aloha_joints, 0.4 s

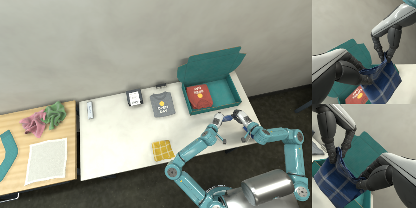R joints 120 23 -62 109 43 -92 64, 638 -38 237, 49 11 -87, 85 14 50, 0, tips 14 38 126, 21 51 126, 5 51 126. L joints 120 40 -66 105 73 -55 43, 638 50 237, 31 -45 -84, -75 43 -50, 0, tips 15 -38 127, 22 -51 126, 4 -51 127. Torso joints 75. Base. Camera 308 480 1344, 43 -4 -90, -19 -98 -5
[2.096, 0.702, -1.145, 1.833, 1.268, -0.962, 0.759, 0.00, 0.015, -0.038, 0.127, 0.022, -0.051, 0.126, 0.004, -0.051, 0.127, 2.094, 0.404, -1.081, 1.901, 0.751, -1.614, 1.115, 0.00, 0.014, 0.038, 0.126, 0.021, 0.051, 0.126, 0.005, 0.051, 0.126, 0.075, 0.000, 0.000, 0.000]

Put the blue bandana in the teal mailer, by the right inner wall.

[2.096, 0.703, -1.145, 1.833, 1.270, -0.962, 0.757, 0.00, 0.017, -0.059, 0.120, 0.021, -0.039, 0.121, 0.005, -0.043, 0.123, 2.094, 0.404, -1.081, 1.901, 0.751, -1.615, 1.114, 0.00, 0.016, 0.056, 0.120, 0.020, 0.040, 0.122, 0.005, 0.045, 0.123, 0.075, 0.089, -0.067, 0.003]
